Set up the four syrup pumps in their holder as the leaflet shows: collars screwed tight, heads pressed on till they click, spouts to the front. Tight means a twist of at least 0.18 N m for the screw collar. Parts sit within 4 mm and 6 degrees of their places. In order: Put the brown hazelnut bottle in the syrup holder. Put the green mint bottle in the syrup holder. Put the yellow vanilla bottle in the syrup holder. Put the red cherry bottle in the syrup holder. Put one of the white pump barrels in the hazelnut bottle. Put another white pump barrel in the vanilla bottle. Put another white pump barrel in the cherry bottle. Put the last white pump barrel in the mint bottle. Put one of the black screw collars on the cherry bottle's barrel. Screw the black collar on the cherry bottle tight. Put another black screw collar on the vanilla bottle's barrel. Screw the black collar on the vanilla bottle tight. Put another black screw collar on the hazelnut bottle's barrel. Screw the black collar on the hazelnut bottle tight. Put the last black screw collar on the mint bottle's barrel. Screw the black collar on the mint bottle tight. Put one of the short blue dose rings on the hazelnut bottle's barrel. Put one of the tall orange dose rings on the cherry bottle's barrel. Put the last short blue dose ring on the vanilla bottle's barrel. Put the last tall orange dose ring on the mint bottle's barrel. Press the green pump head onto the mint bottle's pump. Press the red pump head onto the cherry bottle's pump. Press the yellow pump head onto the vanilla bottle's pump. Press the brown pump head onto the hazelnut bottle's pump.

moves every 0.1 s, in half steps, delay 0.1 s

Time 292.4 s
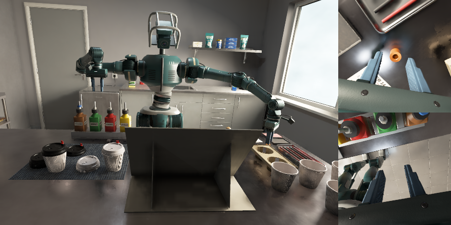C516 R391551541496600503400496493036e352520597 L640608509501600500434501425044e612528570

L500520500
L500508500
hold
L500500500
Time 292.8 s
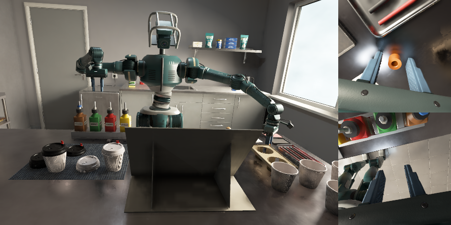C516 R391551541496600503400496493036e352520597 L640614508501600500434500425044e610531568

L500500500500500500460
L502500500500500500460
L500500500500500500462
hold
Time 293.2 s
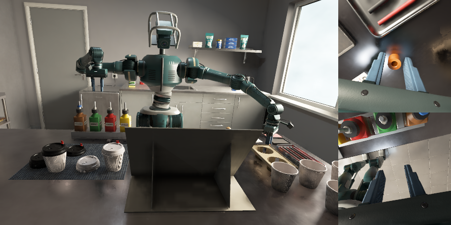C516 R391551541496600503400496493036e352520597 L640614508501600500434500425029e610531568

hold
hold
L502498500
L500492500
L500482500
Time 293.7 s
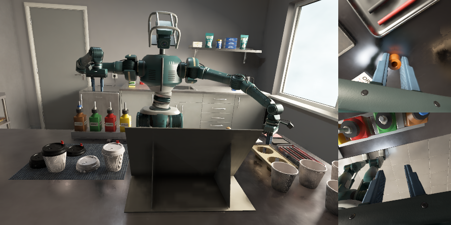C516 R391551541496600503400496493036e352520597 L640614508501600500434500425020e610531568

L500466500e507474509
L500454500
L500454500
L500464502
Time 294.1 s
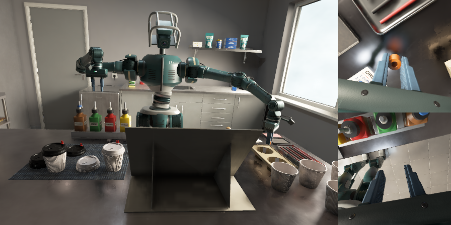C516 R391551541496600503400496493036e352520597 L640608508501600499434500425020e612527569

L498478500
hold
hold
hold
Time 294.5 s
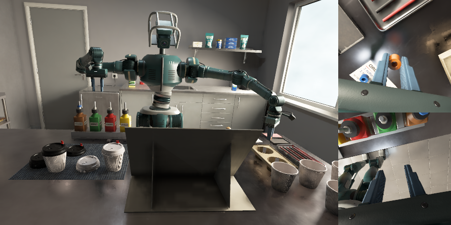C516 R391551541496600503400496493036e352520597 L640603508501600500434500425020e613524571

L486488500
L470472502500504500500
L452452503500508500500
L438440505500510502500
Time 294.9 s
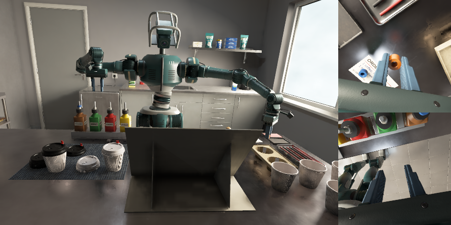C516 R391551541496600503400496493036e352520597 L636599509501600500433501426020e614522573

L422434505500510502500
L412438509502512502500
L404448508502512500500e505478523
L398460509500512500500
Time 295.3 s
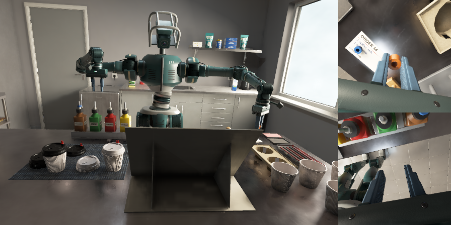C516 R391551541496600503400496493036e352520597 L620586510501600500427501432020e617518581

L392474508500512502500
L388482508502514502500
L386486509502514502500
L386484509500512502500
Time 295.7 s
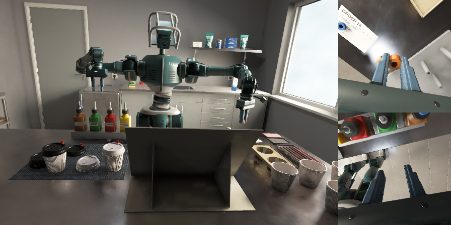C516 R391551541496600503400496493036e352520597 L598580512501600500421501439020e618515583

L388484508500512502500e490488473
L388484508500512500500e485482464
L388484508500512500500
L386484509500512502500
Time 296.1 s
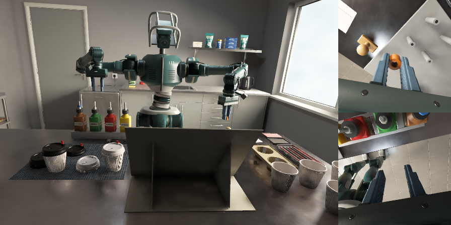C516 R391551541496600503400496493036e352520597 L578577514501600499417501445020e616513577

L386482509500514502500
L386484511500514502500
L388484510500512500500e456480436
L388484506500512500500e450474435
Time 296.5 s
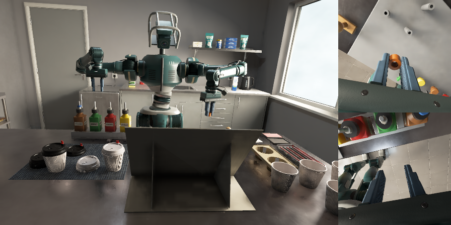C516 R391551541496600503400496493036e352520597 L554574516501600499412501453020e610510567

L388484506500512502500
L388484508500512502500
L386482509500512500500
L386482509500514500500
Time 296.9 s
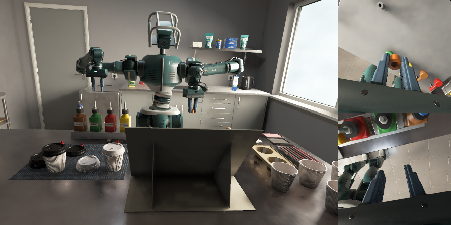C516 R391551541496600503400496493036e352520597 L531570518501600499408501461020e598506553

L386482507500514502500e415482442
L386480507500512502500e412480448
L388482508500512502500e406486453
L388484508500512500500e403490460
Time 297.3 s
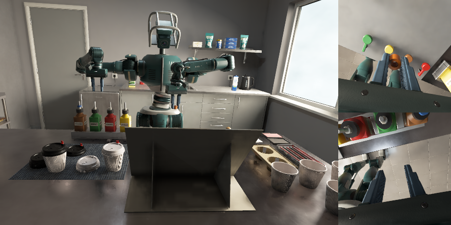C516 R391551541496600503400496493036e352520597 L505566520501600500405501470020e581502540

L388484508500512500500e400490466
L388484508500512502500e399492474
L388484510500514502500
L390484508498514500500
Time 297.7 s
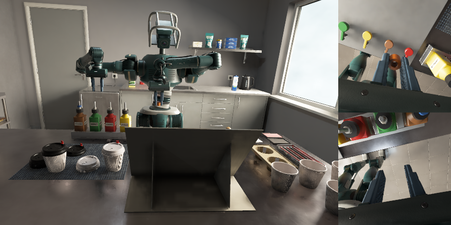C516 R391551541496600503400496493036e352520597 L484563522501600500402501478020e560500533

L388480508498512500500
L388478510500512502500
L394478509500512502500e398494511
L406478508498512502500
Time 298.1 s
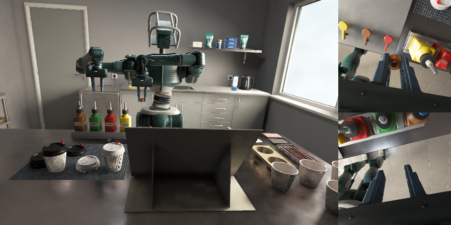C516 R391551541496600503400496493036e352520597 L459559524501600500401501488020e537500531

L428482504498508500500
L448488504500506500500
L472494500
hold
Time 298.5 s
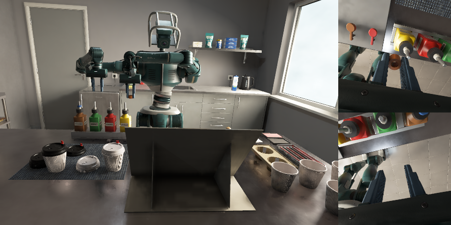C516 R391551541496600503400496493036e352520597 L445555525501600500400501494020e521500535

hold
hold
B500498500
B500493500
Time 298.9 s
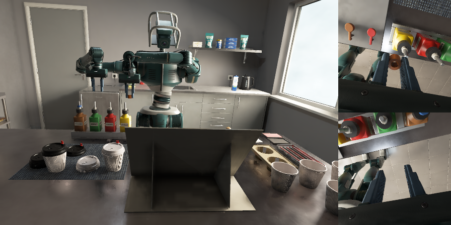C516 R391551541496600503400496493036e352520597 L445555525501600500400501494020e520500535

B500485500
B500478500
B500472500
L498500500 B500468500
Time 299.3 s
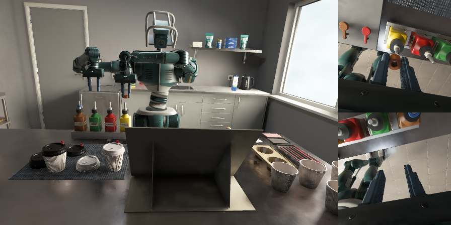C516 R384551541496600503400496493036e347520597 L438555525501600500400501494020e515500535

B500466500
B500467500
B500469500
B500473500
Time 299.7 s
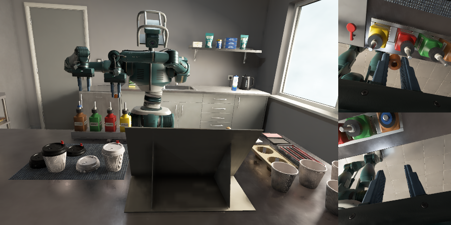C516 R370551540496600503400496493036e333520596 L424555524501600500400501494020e501500534

B500479500
B500486500
hold
hold
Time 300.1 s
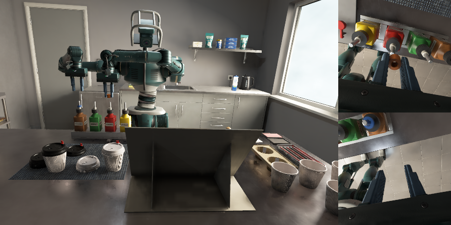C516 R362551540496600503400496493036e324520596 L416555524501600500400501494020e492500533

hold
L502506502 B500499500
L502514502
L502520502
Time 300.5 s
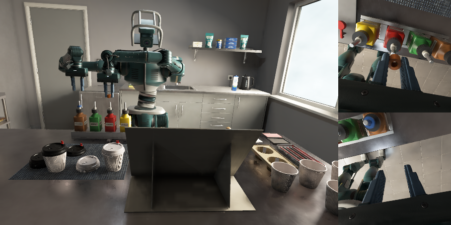C516 R363550540496600503400496493036e324520596 L417556524501600500400501494020e492500533

L504522501498500500500
L504520501
L502518502
L498516502
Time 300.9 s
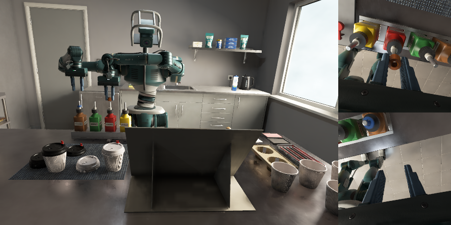C516 R362551540496600503400496493036e323520596 L417560524501600499400500494020e493502532

L498518500
L500522500
L500526500
L500526500
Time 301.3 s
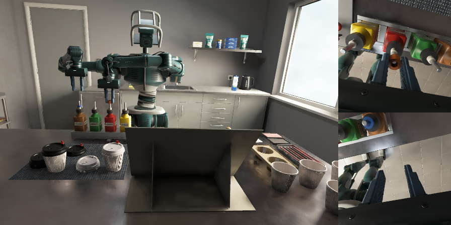C516 R362551540496600503400496493036e323520596 L417565524501600499400501494020e492504532

L500526500
L500520500
L500514500
hold
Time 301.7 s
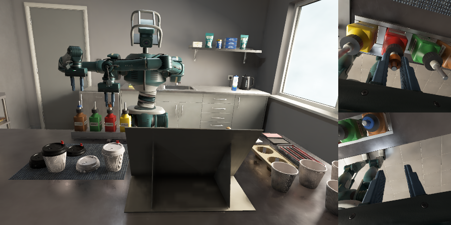C516 R362551539496600503400496493036e323520596 L417569524501600499400501494020e492507532

hold
hold
L500500500500500500518
hold
hold
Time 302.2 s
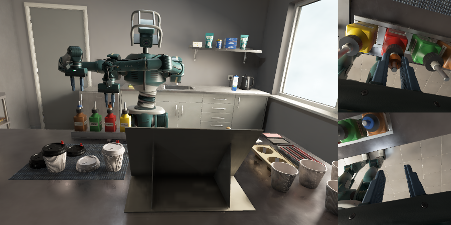C516 R362551540496600503400496493036e323520596 L417570524501600499400501494020e492507531

hold
hold
hold
L500492500
L500482500
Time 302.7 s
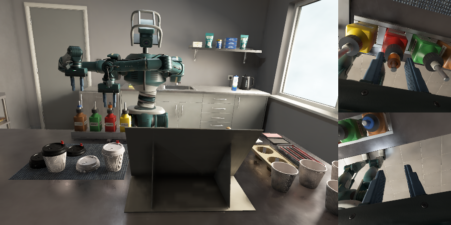C516 R362551540496600503400496493036e323520596 L417570524501600499400501494038e492507531

L502462498
L502440498e501466506
L510426501500500500506e511456506
L525424502e525454504
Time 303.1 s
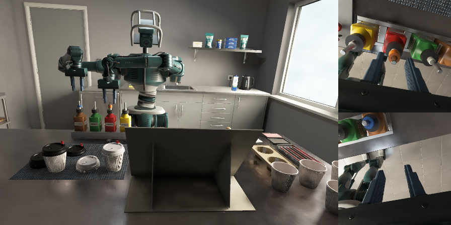C516 R362551539496600503400496493036e323520596 L417562524501600499400501494038e493503532

L549440503e548466497
L573462503e574476491
L594482504
L606492505
